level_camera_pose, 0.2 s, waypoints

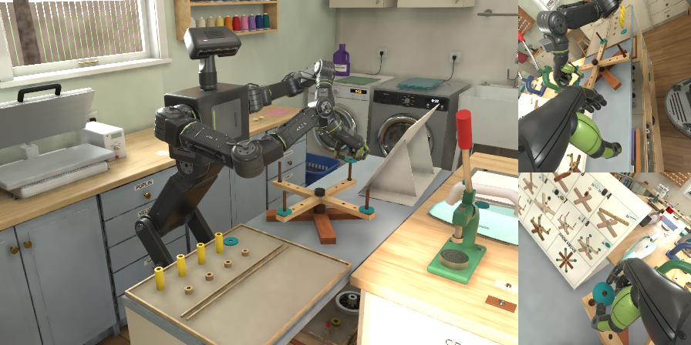R 298 518 1416, 3 99 17, 99 -1 -17, 23, tips 17 20 106, 16 73 108, 6 45 64, -10 42 58, -22 41 52. L 221 457 1671, -1 100 0, 12 0 99, 72, tips 15 -3 124, 21 -90 125, 4 -90 126, -12 -91 121, -28 -93 108. Base. Camera 663, -1 36 93, 100 2 0
R574629604503599517599499483023t500500500i500500500m500500500r500500500l500500500 L555614668499600500512500599072t500500500i500500500m500500500r500500500l500500500 B500500500

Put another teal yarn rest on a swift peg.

R575630604503599517599499483008t500503499i501496499r500500501l501500500 Lt500500501i500500501
